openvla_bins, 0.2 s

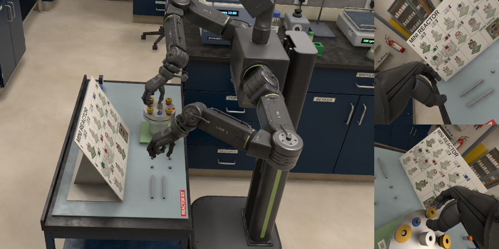R -131 -86 1763, -9 81 58, -86 22 -45, 35, tips 13 16 104, 20 63 105, 5 63 105, -9 34 56, -18 33 50. L -86 98 1490, -8 82 57, 100 4 8, 33, tips 12 -17 104, 20 -62 106, 5 -62 105, -8 -34 55, -18 -33 50. Base. Camera 1146, 8 -82 -57

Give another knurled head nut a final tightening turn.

136 127 128 131 105 112 110 128 128 128 128 128 128 128 128 128 128 128 128 128 128 128 128 128 128 128 128 128 102 128 128 128 128 128 128 128 128 128 128 128 128 128 128 128 128 128 128
